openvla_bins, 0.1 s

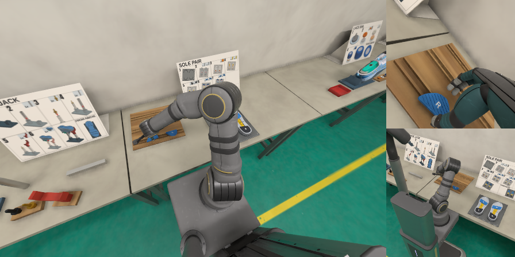R -231 36 713, 0 58 81, -46 -72 52, 50, tips 13 8 105, 18 71 105, 4 71 105. Base. Head -23 54. Camera 643, 0 -58 -81

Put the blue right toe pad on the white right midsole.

128 130 132 128 128 128 159 128 128 128 128 128 128 128 128 128 128 128 128 128 128
